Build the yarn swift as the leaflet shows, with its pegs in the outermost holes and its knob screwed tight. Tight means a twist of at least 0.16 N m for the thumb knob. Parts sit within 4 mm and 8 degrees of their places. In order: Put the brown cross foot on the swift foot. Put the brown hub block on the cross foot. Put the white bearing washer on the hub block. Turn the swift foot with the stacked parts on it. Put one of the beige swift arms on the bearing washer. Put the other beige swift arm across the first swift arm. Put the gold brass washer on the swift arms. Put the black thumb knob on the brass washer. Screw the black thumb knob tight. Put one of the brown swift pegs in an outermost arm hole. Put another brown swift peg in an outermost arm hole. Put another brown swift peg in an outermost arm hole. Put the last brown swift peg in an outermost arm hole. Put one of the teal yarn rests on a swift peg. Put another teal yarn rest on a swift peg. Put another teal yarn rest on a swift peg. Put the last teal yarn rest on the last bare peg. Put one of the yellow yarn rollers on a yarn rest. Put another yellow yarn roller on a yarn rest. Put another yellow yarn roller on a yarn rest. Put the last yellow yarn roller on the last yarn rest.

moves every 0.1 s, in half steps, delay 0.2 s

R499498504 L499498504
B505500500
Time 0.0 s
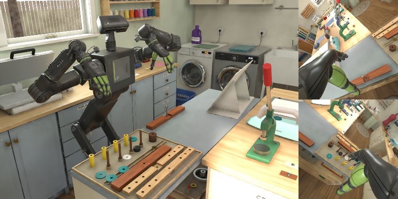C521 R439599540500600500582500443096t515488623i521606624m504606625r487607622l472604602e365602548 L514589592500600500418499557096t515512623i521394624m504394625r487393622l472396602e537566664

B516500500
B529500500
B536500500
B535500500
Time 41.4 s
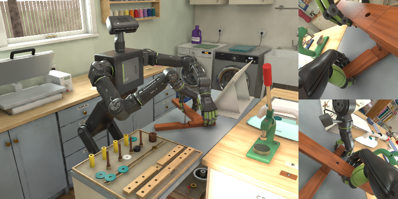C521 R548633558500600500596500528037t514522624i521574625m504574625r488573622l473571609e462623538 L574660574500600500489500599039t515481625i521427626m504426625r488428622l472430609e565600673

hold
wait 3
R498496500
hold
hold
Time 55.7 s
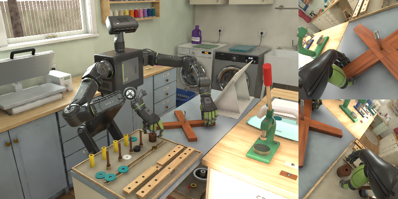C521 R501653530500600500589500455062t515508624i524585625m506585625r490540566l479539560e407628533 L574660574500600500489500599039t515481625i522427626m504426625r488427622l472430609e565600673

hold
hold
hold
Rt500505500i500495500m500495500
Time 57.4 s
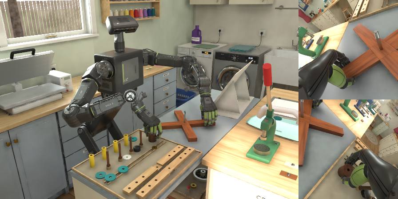C521 R501655530500600500589500455034t515520625i524569626m506569626r490540566l479539560e406629534 L574660574500600500489500599039t515481624i521428625m504426624r488427622l472430609e564600673

Rt501518496i499491498m500492497
Rr500500497l501501497
Rt501518496i499489498m500490497r500500497l501500497
Rl500500498
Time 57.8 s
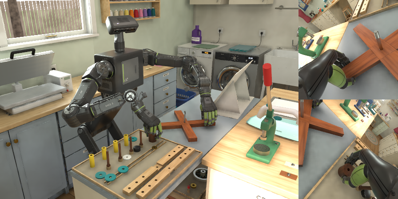C521 R501656530500600500589500455032t515522624i524570625m506569625r490540563l479539557e406629534 L574660574500600500489500599039t515481624i521428625m504426624r488427622l472430609e564600673

Rr500500497l500500498
hold
Rr500501497l500501498
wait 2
Rt502518495m500491497r500501498l500501498
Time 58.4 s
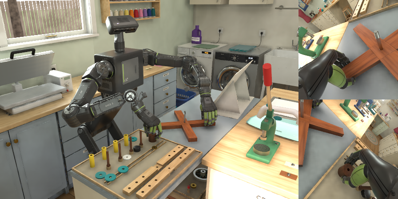C521 R501656530500600500589500455032t515521625i525569626m506568625r490541558l479540553e406629534 L574660574500600500489500599039t515481624i521428625m504426624r488427622l472430609e564600673

hold
Lt502482497i499514497m500502500r500504499
Rt502518496r499501499l500501500
hold
hold
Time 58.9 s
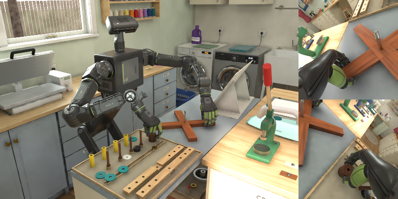C521 R501656530500600500589500455032t516521624i525569626m507568625r490542556l478541551e406629534 L574660574500600500489500599039t515481624i521428625m504426624r488427622l472430609e564600673

R499490504
R499484504
R499472504
R499462504
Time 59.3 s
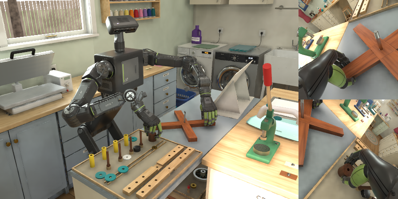C521 R501654530500600500589500455032t516521624i525569626m507568625r490542556l478542551e406629534 L574660574500600500489500599039t515481625i521428625m504427625r488428622l472430609e564600673

R501450504
R505444505500498502500
R517446516500494502500
R528452526500492500500
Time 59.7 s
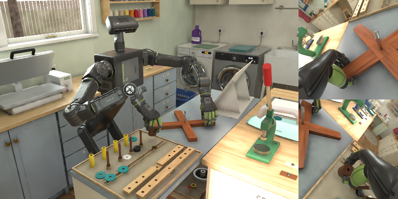C521 R501646530500600500589500455032t516521624i525569626m507568625r490542556l478542551e408626532 L574660574500600500489500599039t515481625i521428625m504427625r488428622l472430609e564600673

R535466533498490500500
R542476536498488500500
R544484538500486500500
R545488540500486500500
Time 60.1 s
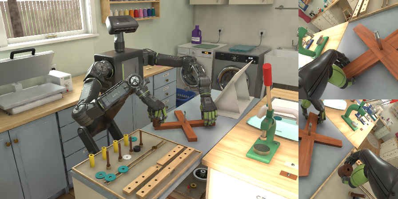C521 R507638535500600500592500460032t516521624i525569626m507568625r490542556l478542551e419626530 L574660574500600500489500599039t515481625i521428625m504427625r488428622l472430609e564600673

R545490540500486500500
R545490540500488500500
R545490542500488500500
R545488542500486498500
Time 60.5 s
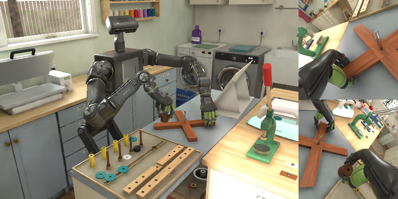C521 R518635544499600500596501471032t516521624i525569626m507568625r490542556l478542551e433627531 L574660574500600500489500599039t515481625i521428625m504427625r488428622l472430609e564600673

R543486542500486498500
R543486540500486500500
R541490540500488500500
R541492540500488498500
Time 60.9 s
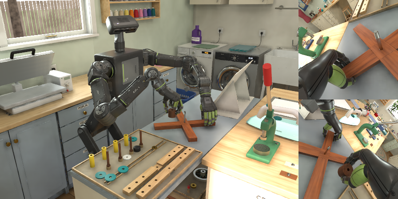C521 R528633552499600500598501481032t516521624i525569626m507568625r490542556l478542551e445627533 L574660574500600500489500599039t515481625i521428625m504427625r488428622l472430609e564600673

R541494540500486498500
R541496540500486500500
R538500539500488500500
R534504535500490498500
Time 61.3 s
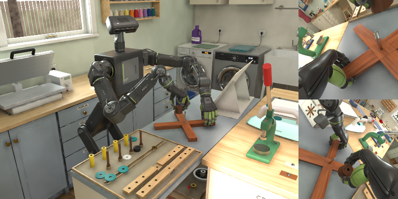C521 R538632561499600500600501491032t516521624i525569626m507568625r490542556l478542551e455626536 L574660574500600500489500599039t516481625i521428625m504427625r488428622l472430609e565600673

R527506530500492498500
R522506523500494500500
R515504516500496500500
R507502509
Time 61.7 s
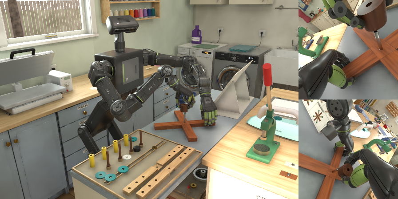C521 R545633568499600500600501499032t516521624i525569626m507568625r490542556l478542551e463626540 L574660574500600500489500599039t516481625i521428625m504427625r488428622l472430609e565600673

R501500506500498498500
hold
hold
hold
